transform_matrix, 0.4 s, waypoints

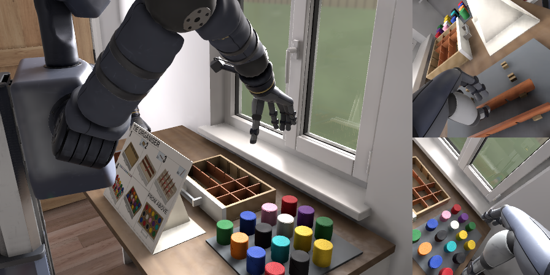R 491 -146 407, 0 0 -100, 87 50 0, 96, tips 15 -12 123, 21 106 124, 4 106 125, -13 107 122, -28 104 102. L 311 643 72, 0 -2 -100, -28 96 -2, 15, tips 15 -32 124, 24 -62 126, 6 -62 125, -10 -40 66, -22 -39 59. Camera 47 -913 753, 32 87 -38, 93 -36 -2
right matrix: -0.497 0.868 -0.004 0.491 0.868 0.497 -0.001 -0.146 0.001 -0.004 -1.000 0.407; gripper: 0.096; thumb: 0.015 -0.012 0.123; index: 0.021 0.106 0.124; middle: 0.004 0.106 0.125; ring: -0.013 0.107 0.122; little: -0.028 0.104 0.102
left matrix: -0.961 -0.275 0.000 0.311 -0.275 0.961 -0.023 0.643 0.007 -0.022 -1.000 0.072; gripper: 0.015; thumb: 0.015 -0.032 0.124; index: 0.024 -0.062 0.126; middle: 0.006 -0.062 0.125; ring: -0.010 -0.040 0.066; little: -0.022 -0.039 0.059

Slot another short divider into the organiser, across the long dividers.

right matrix: -0.497 0.868 -0.004 0.491 0.868 0.497 -0.001 -0.145 0.001 -0.004 -1.000 0.408
left matrix: -0.964 -0.265 0.007 0.313 -0.265 0.964 -0.029 0.643 0.001 -0.030 -1.000 0.056; gripper: 0.016; little: -0.021 -0.039 0.059
